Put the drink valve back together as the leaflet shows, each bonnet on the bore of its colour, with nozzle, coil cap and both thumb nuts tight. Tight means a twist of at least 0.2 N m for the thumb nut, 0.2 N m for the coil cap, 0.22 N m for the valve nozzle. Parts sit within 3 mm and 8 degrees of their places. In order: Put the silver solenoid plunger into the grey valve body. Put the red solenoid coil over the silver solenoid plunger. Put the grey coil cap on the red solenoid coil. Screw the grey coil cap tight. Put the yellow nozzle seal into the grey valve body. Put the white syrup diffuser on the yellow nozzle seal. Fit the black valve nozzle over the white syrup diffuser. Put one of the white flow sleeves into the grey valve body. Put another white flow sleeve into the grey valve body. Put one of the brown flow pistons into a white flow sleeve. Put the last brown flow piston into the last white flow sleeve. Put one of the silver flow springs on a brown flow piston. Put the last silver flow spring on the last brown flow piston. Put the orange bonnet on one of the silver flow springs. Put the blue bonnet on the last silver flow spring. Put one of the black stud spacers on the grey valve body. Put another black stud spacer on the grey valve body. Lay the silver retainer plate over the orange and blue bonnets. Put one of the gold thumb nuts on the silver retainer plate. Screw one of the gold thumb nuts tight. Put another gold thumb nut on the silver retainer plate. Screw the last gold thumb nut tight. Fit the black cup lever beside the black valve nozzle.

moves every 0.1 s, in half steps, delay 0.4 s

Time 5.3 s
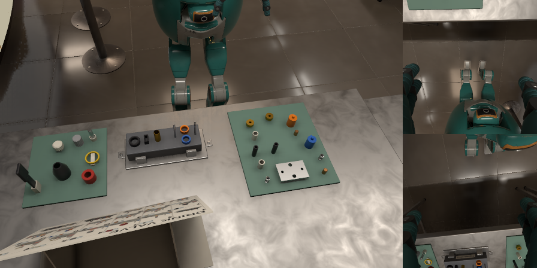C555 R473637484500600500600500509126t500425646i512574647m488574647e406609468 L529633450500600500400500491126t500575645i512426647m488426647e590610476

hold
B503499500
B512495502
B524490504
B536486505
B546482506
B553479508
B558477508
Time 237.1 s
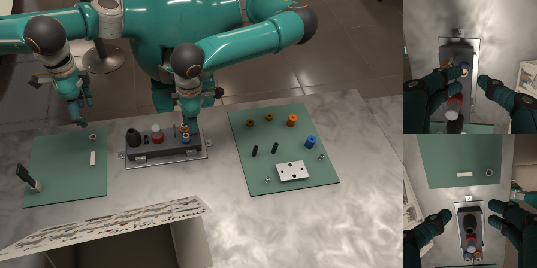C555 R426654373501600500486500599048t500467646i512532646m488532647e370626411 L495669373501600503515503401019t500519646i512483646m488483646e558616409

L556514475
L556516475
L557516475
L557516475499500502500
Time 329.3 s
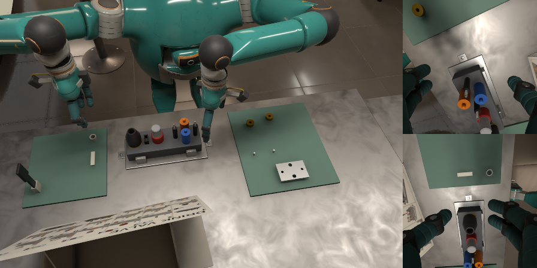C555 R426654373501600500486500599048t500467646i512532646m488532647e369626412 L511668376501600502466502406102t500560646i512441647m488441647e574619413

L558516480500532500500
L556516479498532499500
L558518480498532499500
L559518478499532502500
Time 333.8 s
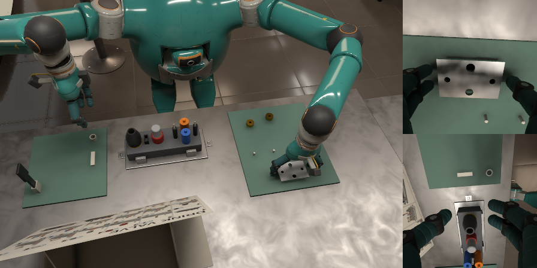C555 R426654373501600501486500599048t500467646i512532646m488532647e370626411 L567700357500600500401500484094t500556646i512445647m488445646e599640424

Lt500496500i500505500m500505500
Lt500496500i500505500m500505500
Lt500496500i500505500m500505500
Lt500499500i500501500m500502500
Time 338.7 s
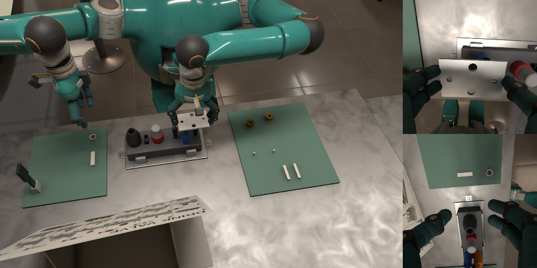C555 R426654373501600501486500599048t500467646i512532646m488532647e370627411 L493670380500600500401500484079t500551646i512455647m488455647e561621408

L500510500
hold
hold
hold
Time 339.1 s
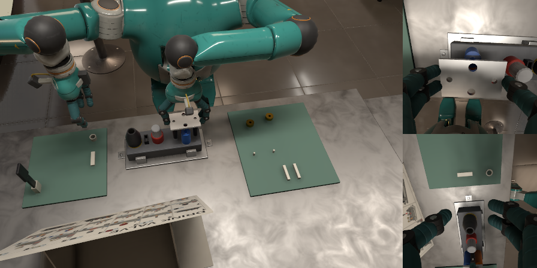C555 R426654373501600500486500599048t500467646i512532646m488532647e370627411 L489672381500600500401500484079t500551646i512455647m488455647e559622407

hold
L500500500
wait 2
L500502500
L498504499
L498504499
L500504500
L500504500
L500504500
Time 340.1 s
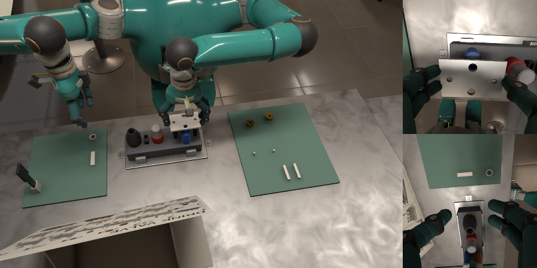C555 R426654373501600501486500599048t500467646i512532646m488532647e370627411 L489673381500600500401500484079t500551646i512455647m488455647e559623407

L500506500
L500506500
L500504500
L500504500
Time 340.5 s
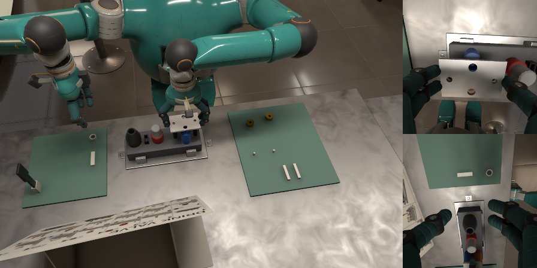C555 R426654373501600501486500599048t500467646i512532646m488532647e370627411 L489674381500600500401500484079t500551646i512455647m488455647e559623406

L500506500
hold
L500504500
L500504500
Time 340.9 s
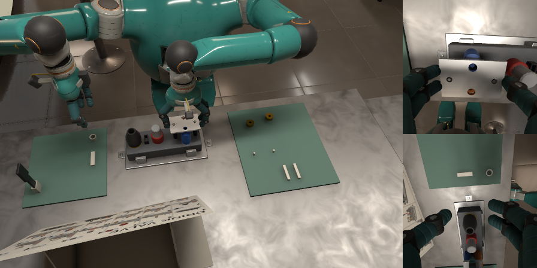C555 R426654373501600501486500599048t500467646i512532646m488532647e370627411 L489675381500600500401500484079t500551646i512455647m488455647e559624406

L500504500
L500504500
L500504500
L500504500
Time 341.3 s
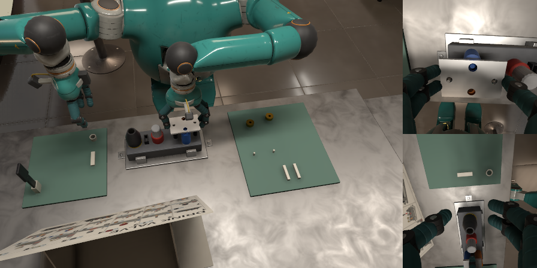C555 R426654373501600501486500599048t500467646i512532646m488532647e370627411 L489676381500600500401500484079t500551646i512455647m488455647e559624406

L500504500
L500506500
L500506500
L500504500
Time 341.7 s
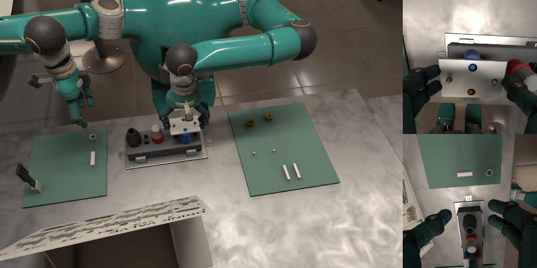C555 R426654373501600501486500599048t500467646i512532646m488532647e370627411 L489677381500600500401500484079t500551646i512455647m488455647e559625406

hold
L500504500
hold
L500500500
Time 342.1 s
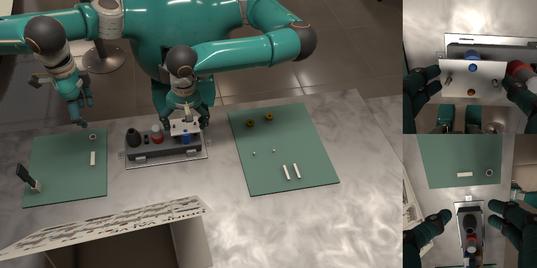C555 R426654373501600500486500599048t500467646i512532646m488532647e370627411 L489678381500600500401500484079t500551646i512455647m488455647e559625406

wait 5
Lt500489500i500507500m500508500
L500500500t500496500i500503500m500503500
Lt500501500i500499500m500499500
Lt500502500i500498500m500498500
Lt500503500i500497500m500497500
Lt500504500i500496500m500496500
Lt500504500i500493500m500493500
Lt500501500
Lt500499500
hold
hold
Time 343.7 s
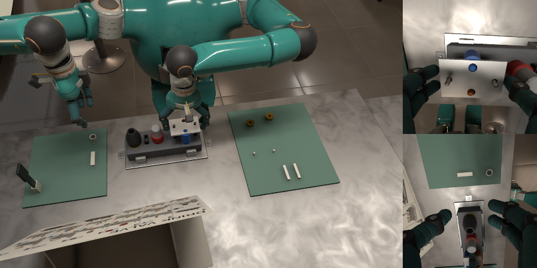C555 R426654373501600501486500599048t500467646i512532646m488532647e370627411 L489678381500600500401500484088t500556646i512451647m488451647e559625406

hold
L500498500
L500494500
L500488500
L501478498
L502468499
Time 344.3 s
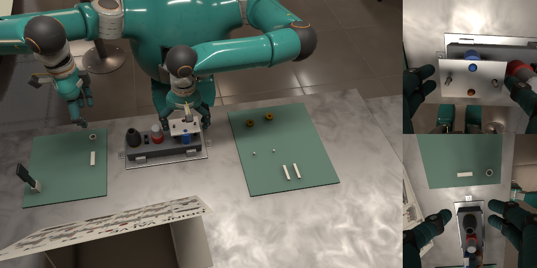C555 R426654373501600501486500599048t500467646i512532646m488532647e370627411 L489678381500600500401500484092t500555646i512446647m488446647e559625406

L511462505501494498500
L522462509500486500500
L534474512500476500500
L541490516500468500500
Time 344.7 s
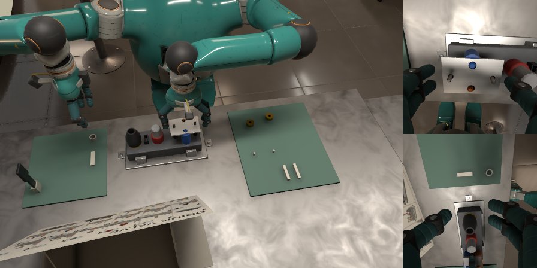C555 R426654373501600501486500599048t500467646i512532646m488532647e370627411 L489674381500600500401500484092t500555646i512446647m488446647e559624406

L545500516500464500500
L545500516502464501500
L543502517502464499500
L543504517501464498500
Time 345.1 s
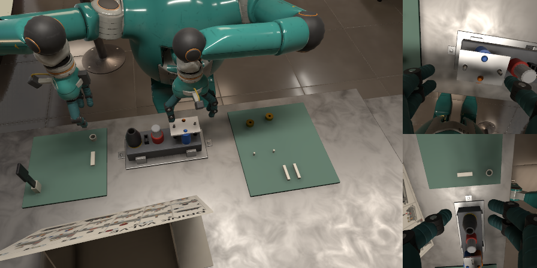C555 R426654373501600500486500599048t500467646i512532646m488532647e370627411 L494668383500600500404500471092t500555646i512446647m488446647e563620408

L543508515500462500500
L543512515500464500500
L542516515500464500500
L540518514500464500500e539498524
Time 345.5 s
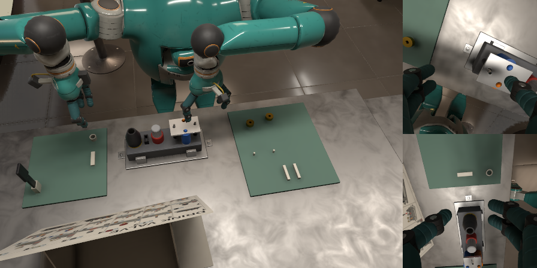C555 R426654373501600501486500599048t500467646i512532646m488532647e370627411 L504668387500600500416500446092t500555646i512446647m488446647e572619412

L541518516502464501500e536498525
L541518516502464501500e536500525
L542520515501464498500
L540518514500464500500
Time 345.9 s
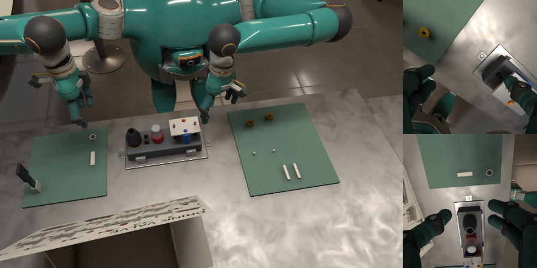C555 R426654373501600501486500599048t500467646i512532646m488532647e370626411 L514672391500600500436500423092t500555646i512446647m488446647e584619418

L539518516500464500500
L541516516500464500500
L541518516500464500500
L541520516500462500500
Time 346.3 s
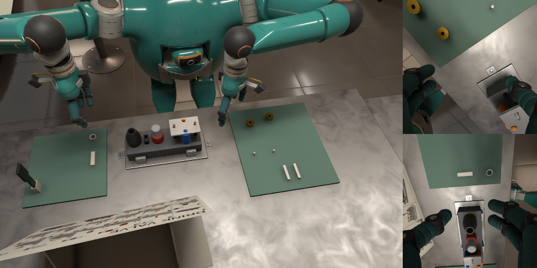C555 R426654373501600500486500599048t500467646i512532646m488532647e369626412 L522675394500600500457500410092t500555646i512446647m488446647e590619423

L540520514502462499500
L540522514502466499500
L532532512500474500500
L524544509500482500500
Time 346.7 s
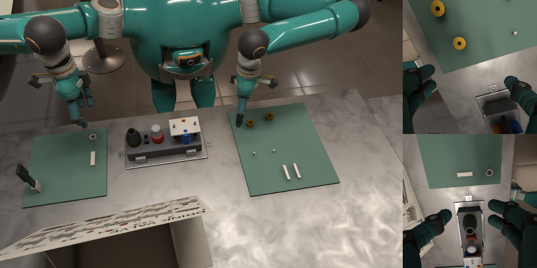C555 R426654373501600501486500599048t500467646i512532646m488532647e369626412 L531679397499600500483500401092t500555646i512446647m488446647e598621429

L513546504
L504540501500498500500e502508501
L500530500e501504498
L500516500
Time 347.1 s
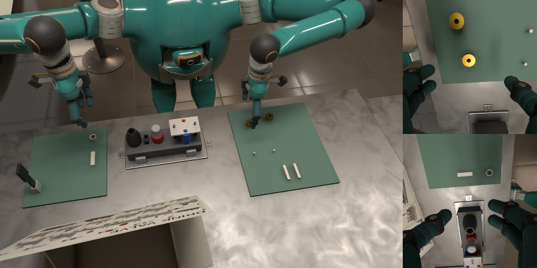C555 R426654373501600500486500599048t500467646i512532646m488532647e369626412 L539685400500600500506501400092t500555646i512446647m488446647e604623435

L500506500
hold
hold
hold
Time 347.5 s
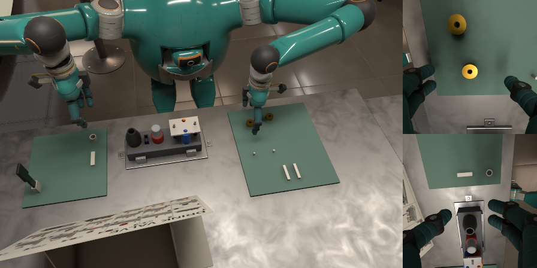C555 R426654373501600500486500599048t500467646i512532646m488532647e370627411 L540693400500600501508501400092t500555646i512446647m488446647e605626436

L498500499t500491500i500507500m500507500
Lt500486500i500511500m500512500
L501504498i500511500m500512500
L501508498i500511500m500512500
L500510500t500497500i500512500m500512500
L500510500t500497500i500512500m500512500
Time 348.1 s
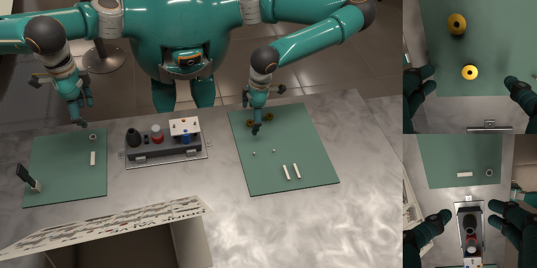C555 R426654373501600501486500599048t500467646i512532646m488532647e370626412 L540694400500600501508501400084t500551646i512449647m488450647e605626435

L500508500498498499500t500493500i500512500m500512500
L500508500t500489500i500511500m500505500
L500510500t500488500i500506500m500506500
L500510500t500498500i500502500m500502500
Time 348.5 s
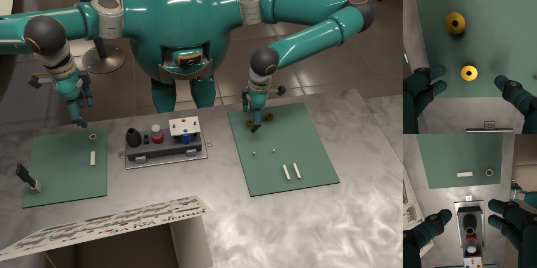C555 R426654373501600500486500599048t500467646i512532646m488532647e370626412 L540695400500600501508501400061t500542646i512464647m488465647e605627435

L500510500t500497499i500505499m500507499
L501508498t500498500i500501500m500501500
L499508498t500494499i500504499m500503499
L498510499t500498500i500499500m500499500
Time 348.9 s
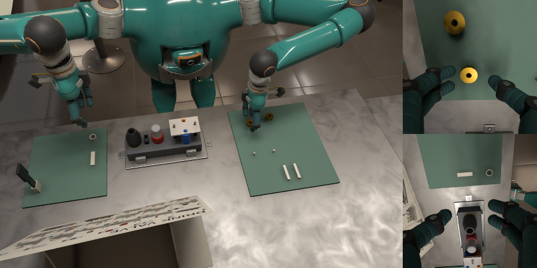C555 R426654373501600500486500599048t500467646i512532646m488532647e370626412 L540697400500600500509500400039t500530646i512475647m488474647e605628435

L500510500t500499500i500501500m500501500
Lt500495499i500503499m500504499
L500502500t500499500i500499500m500501500
Lt500499500m500498500
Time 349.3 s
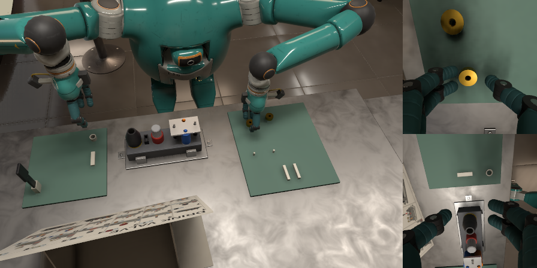C555 R426654373501600500486500599048t500467646i512532646m488532647e370626412 L540699400500600500509500400033t500527645i512477646m488477646e605629434

Lm500497501
hold
hold
Lt500496500i500504500m500505500
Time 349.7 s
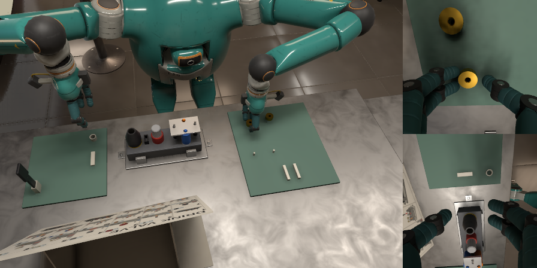C555 R426654373501600501486500599048t500467646i512532646m488532647e370626412 L540700400500600500509500400029t500524645i512478646m488479646e605629434

hold
Li500504501m500505500
Lt500496500i500504500m500505500
Li500505500m500505500
Lt500496501i500506500m500505500
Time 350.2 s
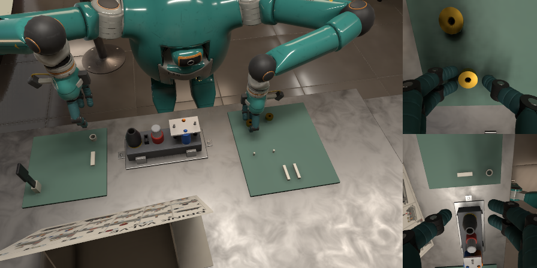C555 R426654373501600501486500599048t500467646i512532646m488532647e370626412 L540700400500600500509500400030t500524645i512477646m488477647e605629434

Lt500501501i500501500m500505500
Lt500498499i500502499m500502499
Lt500495497i500504498m500504498
Lt500494497m500503498
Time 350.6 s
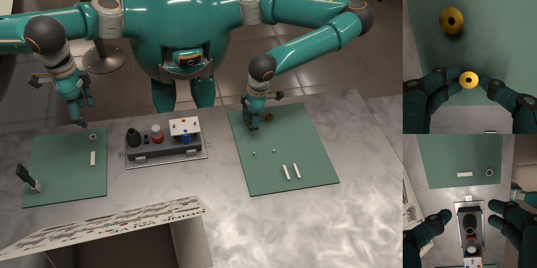C555 R426654373501600500486500599048t500467646i512532646m488532647e370626412 L540700400500600500509500400020t500520645i512482647m488484647e605629434

Lt500495499m500503499
hold
L500500500
hold
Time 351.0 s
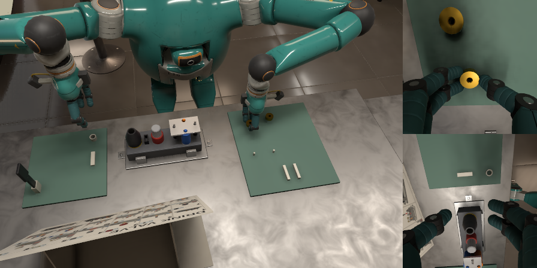C555 R426654373501600501486500599048t500467646i512532646m488532647e370626412 L540700400500600500509500400019t500520645i512483647m488485647e605629434

hold
L500496500t500495498i500504499m500504499
L500488500
L500478500
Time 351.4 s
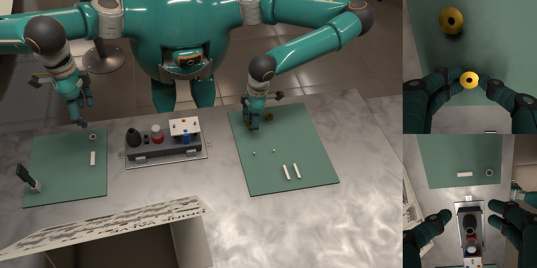C555 R426654373501600501486500599048t500467646i512532646m488532647e370626412 L540700400500600500509500400018t500519645i512483647m488485647e605629434

L498468499
L494454498500498500500
L489446497500494500500i500505498
L477452493500484500500t500495498
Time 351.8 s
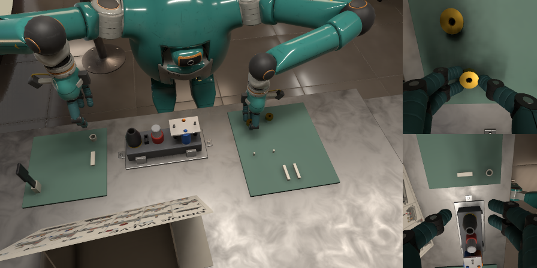C555 R426654373501600501486500599048t500467646i512532646m488532647e370626412 L540699400500600500509500400018t500519645i512483647m488485647e605629434

L464462487500474500500m500505498e470474476
L455466484500468500500
L453466484500466500500t500494498
L453468484500466500500
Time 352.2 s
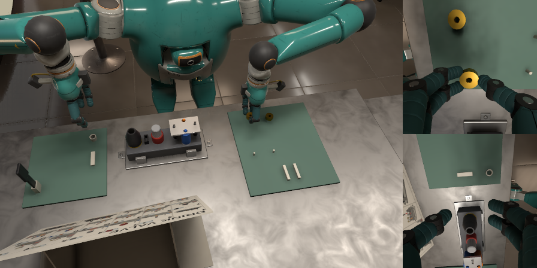C555 R426654373501600500486500599048t500467646i512532646m488532647e370626412 L537688399500600500515500401018t500519645i512483647m488485647e603624434

L453468484500466500500
L453468484500468500500
L455468484500468500500
L455470484500466500500
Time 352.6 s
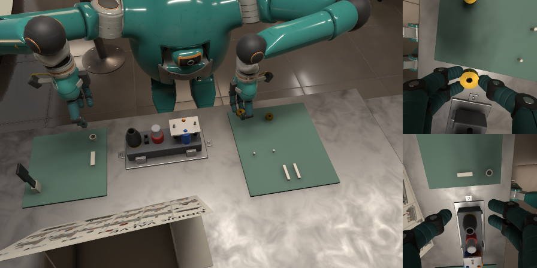C555 R426654373501600501486500599048t500467646i512532646m488532647e370626412 L527680396500600500539500408018t500519645i512483646m488485646e595619427

L453470484500466500500
L453470484500468500500
L451472483499468502500e452474488
L449480481499466502500
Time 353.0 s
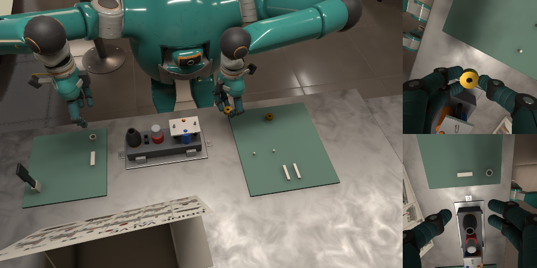C555 R426654373501600500486500599048t500467646i512532646m488532647e370626411 L517674392500600500561500421018t500519645i512483646m488485646e585615422

L448488480500466500500
L446494480498468499500
L445500481500468500500
L445500481500466500500
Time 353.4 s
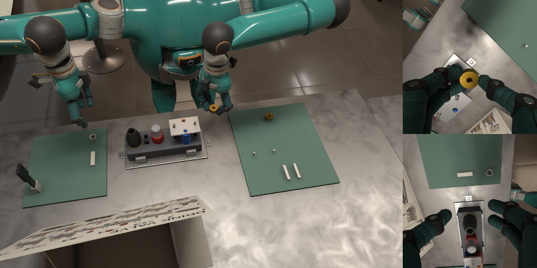C555 R426654373501600501486499599048t500467646i512532646m488532647e370627411 L507668389500600500577500436018t500519645i512483646m488485646e577611419

L445500481499466502500
L443500481498468501500
L447502482498470499500
L458506487500476500500
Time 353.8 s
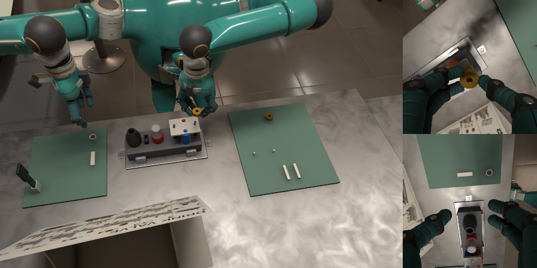C555 R426654373501600500486500599048t500467646i512532646m488532647e370627411 L494667384501600500592500460018t500519645i512483646m488485646e562608414

L471512491499484502500
L487514496499492502500
L496512499
hold
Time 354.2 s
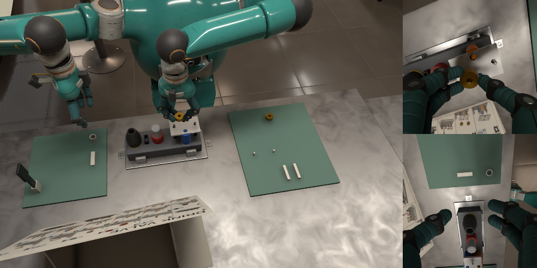C555 R426654373501600501486500599048t500467646i512532646m488532647e370627411 L484668381501600500598499479018t500519645i512483646m488485646e553608412

hold
hold
hold
hold
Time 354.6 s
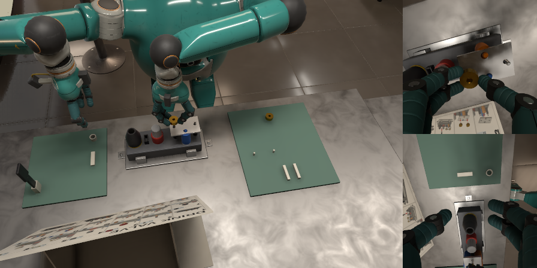C555 R426654373501600501486500599048t500467646i512532646m488532647e370627411 L481670380500600500599500485018t500519645i512483646m488485646e549609411

hold
L501502498
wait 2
L500502500
L500504500
L500504500501500498500
